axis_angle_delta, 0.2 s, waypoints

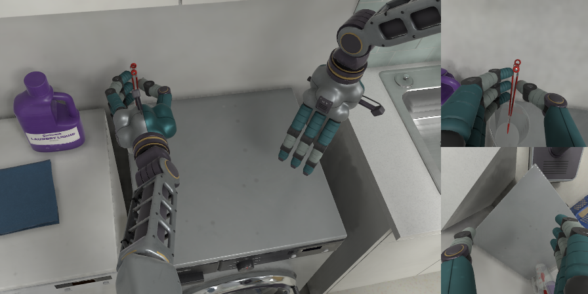R 541 -454 240, 0 0 -100, 0 100 0, 202, tips 0 -119 232, 37 116 235, 0 116 235, -37 116 235. L 1011 -274 248, 72 -65 -24, -65 -75 11, 9, tips 0 18 231, 37 -16 233, 0 -19 234, -37 -23 233. Camera 447 317 1212, 24 -49 -84, -83 -55 9

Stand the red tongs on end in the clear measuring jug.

right position: 0.0 0.0 0.0
left position: 0.0 0.0 -1.4; rotation: 0.15 0.86 0.50 0.1; gripper: 0.0; thumb: 0.0 -1.3 -0.5; index: 0.0 0.7 -0.3; middle: 0.0 1.0 -0.4; ring: 0.0 0.6 -0.2
